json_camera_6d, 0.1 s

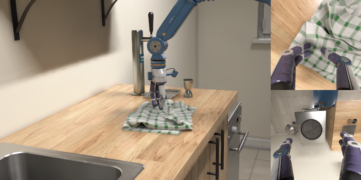R 375 -466 1904, 4 97 23, -40 23 -89, 126, tips 0 -75 146, 12 74 147, -12 74 147. L 93 56 1494, 3 97 24, 30 22 -93, 25, tips 0 21 145, 12 -21 146, -12 -21 146. Camera 1340, -4 -97 -23
{"right": {"position": [0.375, -0.466, 1.904], "rotation": [0.913, 0.060, -0.402, -0.405, 0.228, -0.885], "gripper": 0.126, "thumb": [0.000, -0.075, 0.146], "index": [0.012, 0.074, 0.147], "middle": [-0.012, 0.074, 0.147]}, "left": {"position": [0.093, 0.056, 1.494], "rotation": [0.953, -0.103, 0.286, 0.302, 0.217, -0.928], "gripper": 0.025, "thumb": [0.000, 0.021, 0.145], "index": [0.012, -0.021, 0.146], "middle": [-0.012, -0.021, 0.146]}}

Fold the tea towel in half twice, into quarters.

{"right": {"position": [0.375, -0.466, 1.904], "rotation": [0.913, 0.060, -0.402, -0.405, 0.228, -0.885], "gripper": 0.126, "thumb": [0.000, -0.075, 0.146], "index": [0.012, 0.074, 0.147], "middle": [-0.012, 0.074, 0.147]}, "left": {"position": [0.093, 0.058, 1.495], "rotation": [0.952, -0.102, 0.288, 0.304, 0.218, -0.927], "gripper": 0.026, "thumb": [0.000, 0.022, 0.145], "index": [0.012, -0.021, 0.146], "middle": [-0.012, -0.021, 0.146]}}
